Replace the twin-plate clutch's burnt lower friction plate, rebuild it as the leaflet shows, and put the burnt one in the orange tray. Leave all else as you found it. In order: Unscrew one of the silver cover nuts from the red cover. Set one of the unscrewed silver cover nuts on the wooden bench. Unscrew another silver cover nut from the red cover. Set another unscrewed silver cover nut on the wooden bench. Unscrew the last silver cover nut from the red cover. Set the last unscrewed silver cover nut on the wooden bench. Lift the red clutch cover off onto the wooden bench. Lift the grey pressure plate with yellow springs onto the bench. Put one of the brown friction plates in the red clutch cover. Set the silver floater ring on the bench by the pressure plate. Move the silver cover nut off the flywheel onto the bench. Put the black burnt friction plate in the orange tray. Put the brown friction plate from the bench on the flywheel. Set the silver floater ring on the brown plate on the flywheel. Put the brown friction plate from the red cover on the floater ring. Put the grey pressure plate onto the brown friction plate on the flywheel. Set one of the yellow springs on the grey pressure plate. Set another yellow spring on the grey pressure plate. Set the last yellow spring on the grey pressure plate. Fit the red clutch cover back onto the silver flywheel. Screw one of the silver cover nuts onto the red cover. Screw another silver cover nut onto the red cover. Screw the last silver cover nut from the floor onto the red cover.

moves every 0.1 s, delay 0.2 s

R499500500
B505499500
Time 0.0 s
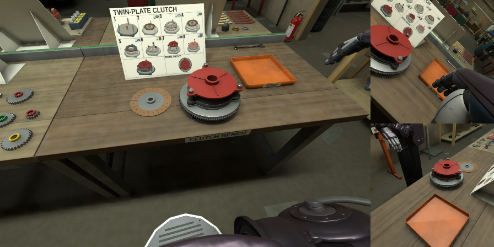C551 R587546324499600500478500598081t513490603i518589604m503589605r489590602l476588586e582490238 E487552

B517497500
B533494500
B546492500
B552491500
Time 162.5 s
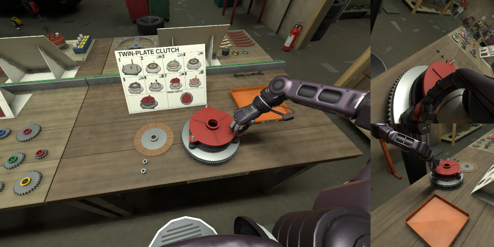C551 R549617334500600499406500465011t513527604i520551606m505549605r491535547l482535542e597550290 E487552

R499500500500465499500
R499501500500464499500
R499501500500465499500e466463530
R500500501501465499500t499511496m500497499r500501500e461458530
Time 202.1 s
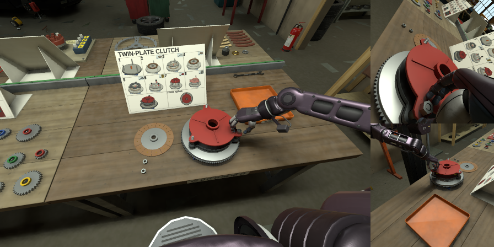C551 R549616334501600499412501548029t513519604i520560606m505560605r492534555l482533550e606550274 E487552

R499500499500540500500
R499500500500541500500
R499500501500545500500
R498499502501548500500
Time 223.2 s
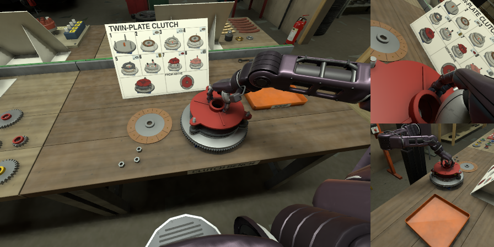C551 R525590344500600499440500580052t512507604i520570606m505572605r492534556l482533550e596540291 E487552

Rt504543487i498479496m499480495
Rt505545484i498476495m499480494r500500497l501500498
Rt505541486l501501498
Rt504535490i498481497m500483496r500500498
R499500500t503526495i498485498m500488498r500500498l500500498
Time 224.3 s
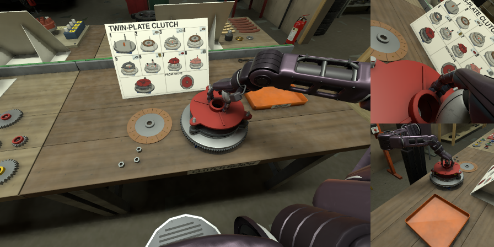C551 R525589344500600499440501580049t513509605i521570605m505570605r492534550l482534544e596540290 E487552

Rt502524496i498487499m500490498r500501499
Rt503530494i498484498m500487497
R499497499t503526495i498485498m500489497l500501499
R499494499t503523496i498487498m500491498r500501499
R499490499t503520497i499489499m500492498
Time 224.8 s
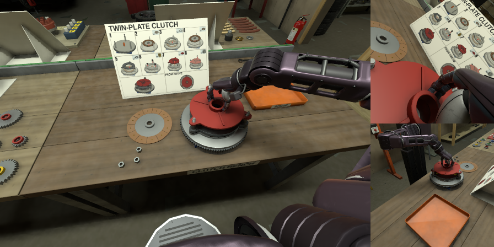C551 R525589344500600499439501580047t512509605i520569605m505569605r492535548l482535544e596540291 E487552

R499488499t503518497i499490499m500493498
R499488499t502515498i499492499m500495499
R499486499t502514498
R499486499m500496499
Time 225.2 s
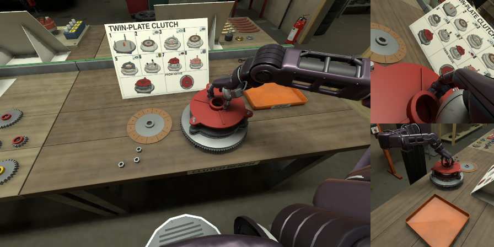C551 R525587344500600499439501580048t512509605i521569606m505569605r492536547l482535543e596539290 E487552

R498483499i498491499m500495499
R498479499t502516498i498490499m500494499
R499476499t502518498m500493499
R499477499t501519498i499489499
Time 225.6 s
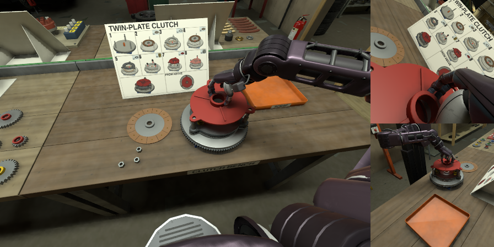C551 R525581344500600499440501580048t513509604i520570605m505569605r492536547l482535543e596537290 E487552

R499484499
hold
hold
hold
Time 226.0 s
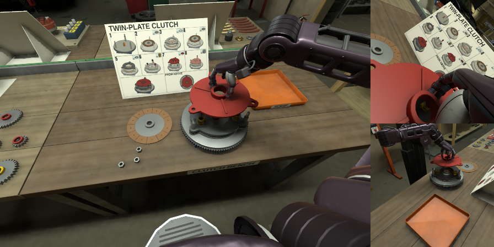C551 R525574344500600499440501580048t513509605i520570605m505569605r492536547l482535543e595535290 E487552

R514498497500503500500
R528498496500505500500
R537497495501507500500t500517497
R536498494501507500500
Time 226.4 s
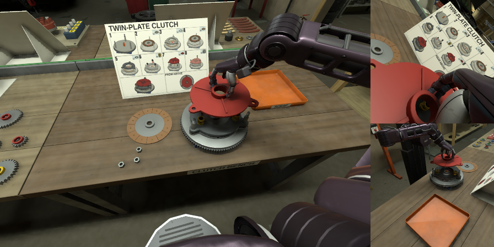C551 R526574344500600499441501580048t513509605i520570605m505569605r492536547l482535543e597536289 E487552

R535498495500507500500
R534499495500507500500
R535499495500507499500
R535499495500507499500
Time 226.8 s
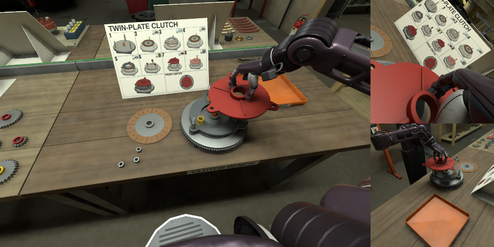C551 R543574342499600500450500586048t512509604i520570605m505569605r492536547l482535543e604543276 E487552

R535499496500507500500t501516498i499490499
R536500495500507500500m500494498
R536500495500507500500t501515498
R536499495500508499500
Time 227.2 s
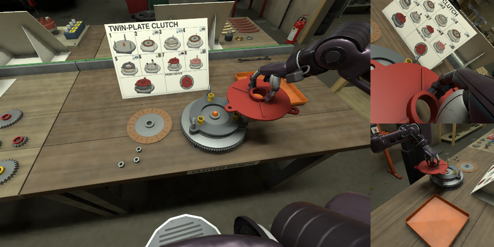C551 R556575341499600500458500591048t512509604i520570605m505569605r492536547l482535543e607547269 E487552

R535499495500509499500e503514483
R534501496500510499500t501517498
R533505497500509500500
R532510497500507500500
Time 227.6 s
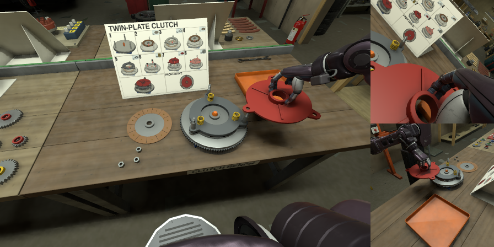C551 R573575338499600500470500595048t512509604i520570605m505569605r492536547l482535543e609553259 E487552

R529516497500505500500
R526520497500505499500
R522524498500506499500
R518528498500507500500
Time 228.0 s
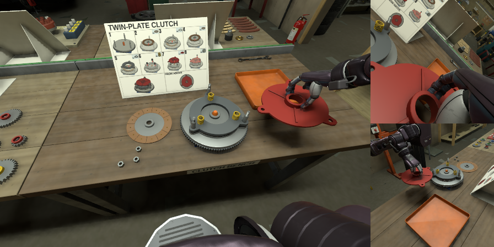C551 R585580337499600500478500598048t512509604i520570605m505569605r492536547l482535543e610556254 E487552

R514531498500505500500
R511532498500503500500
R507533499i499489499m501493499
R503533500
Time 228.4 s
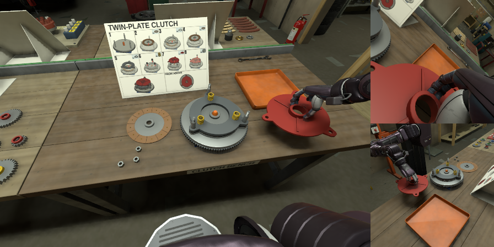C551 R594593337499600499486500599048t512509604i520570605m505569605r492536547l482535543e610558249 E487552

R500534500
R499531500e499503502
R499519500
R498506500
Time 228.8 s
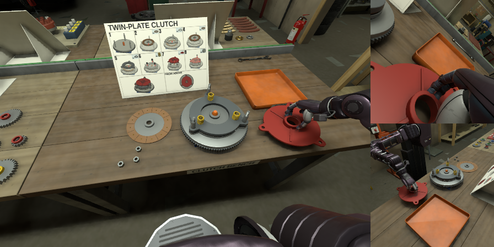C551 R596608337499600499487501599048t512509605i521570605m506569605r492536547l482535543e610558248 E487552

Rt501516498i498490499m500494499
Rt501515498
hold
R499497499t501516498
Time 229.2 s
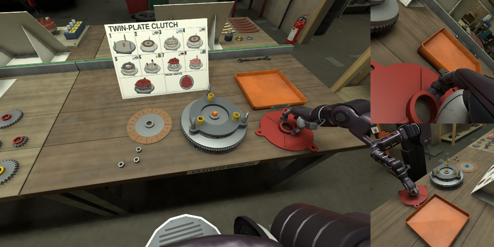C551 R596613337499600499487500599048t512509605i521570605m506569605r492536547l482535543e610560249 E487552

hold
R499496500
hold
hold
R498497500
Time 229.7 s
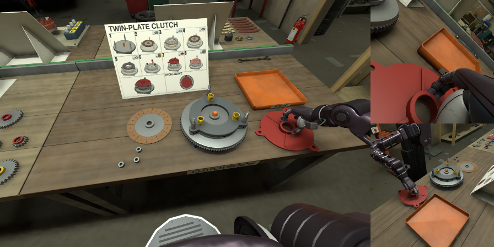C551 R596613337499600499487500599048t512509604i520570605m505569605r492536547l482535543e610560249 E487552

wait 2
R498503499501500499500
R498507498
R498507498
R499503499
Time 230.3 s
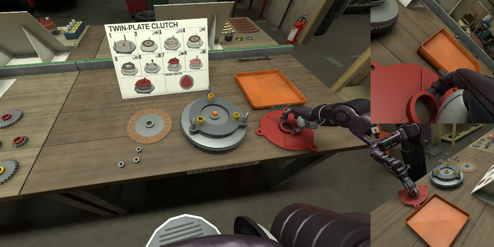C551 R596613337499600500487500599048t512509604i520570605m505569605r492536547l482535543e610559249 E487552

R499503500
R499504500
hold
hold
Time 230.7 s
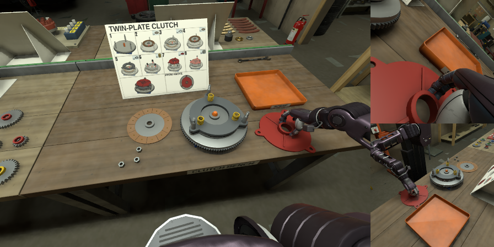C551 R596615337500600501487499599048t512509604i520569605m505569605r492536547l482535543e610559249 E487552

Rt501513499i499493500m500495499
R499501499t500504500i500498500m500498500
Rt500499500i500501500m500501500
Rt500497500i500503500m500503500
Rt500495500i500505500m500505500
Rt501487500i500513500m500514500r500500501l500498502
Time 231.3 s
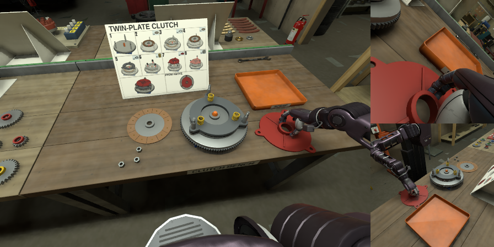C551 R596616337500600500487500599051t512507604i520571605m505570605r492536547l482535543e610559249 E487552

Rt501489500i500510500m500511500r500498505l500499502
Rt501494500r500499504l500498505
Rt500499500l500499502
R499500501r500500502l501498503
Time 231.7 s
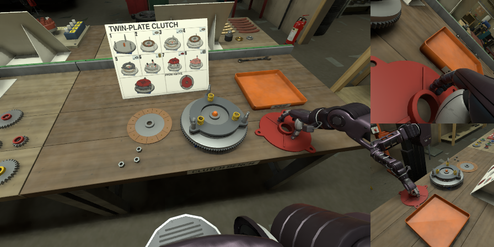C551 R596616337500600500487500599075t513495605i520583606m505582605r492535551l482534545e610559249 E487552

Rl501499502
Rr500500502
Rr500500502
Rl500500501
hold
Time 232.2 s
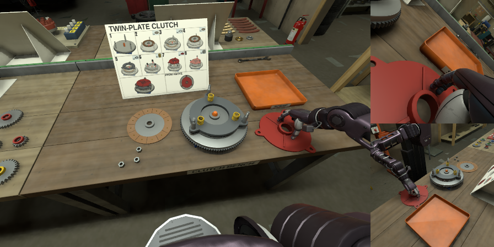C551 R596616337500600500487500599075t513496605i520583606m505583605r492535554l482532549e610559249 E487552

R499497500t500504501i500499500m500498500r500499501l500501501
R499490500t500515502i499493501m500492500r500499499l500501499
R499485500t500506501i500498500m500497500r500499501l500501500
R498483499t501517500i499492501m500492500r500500499l500500499
R495477499500499500500t500493498i500502499m500503500r500500501l500500501
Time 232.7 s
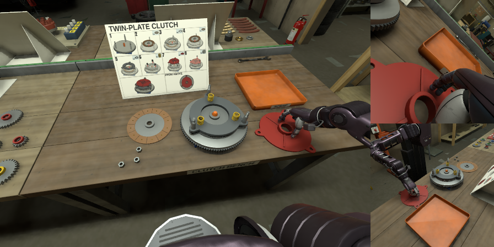C551 R596613337500600500487500599061t513505606i520579606m505578605r492534554l482533549e610559249 E487552

R490467500500497500500e500501501
R485459501500496500500e500500504
R483456501500496500500e500497508
R479457502499496500500e500494511
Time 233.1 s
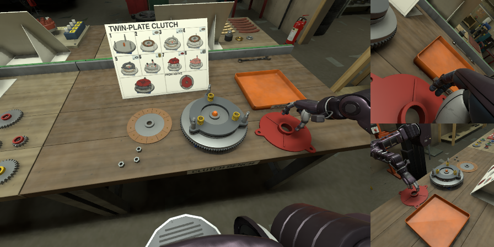C551 R593602337500600501485499599066t513501605i520580605m505580605r492534555l482533550e610559248 E487552

R474463501499496500500
R466470503500494500500
R460480504500491500500
R455487505500489500500
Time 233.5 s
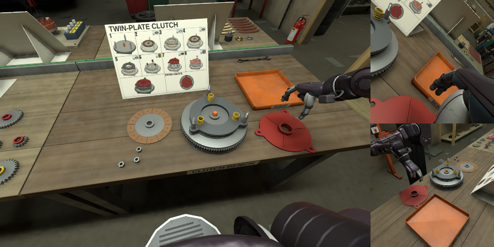C551 R584586338500600500479500598070t513498604i520580605m505580605r492534555l482533550e610557252 E487552

R452491504500489500500
R451493504500490500500
R452495505499491500500
R452496506500490500500
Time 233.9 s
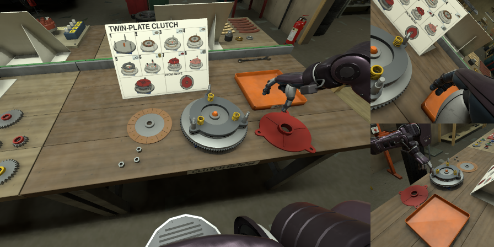C551 R564580340500600500464500593070t513498604i520580605m505580605r492534555l482533550e609551264 E487552

R453496505500490500500
R453498504500490501500
R452500504500490501500e485484530
R453504503500490500500e483484530
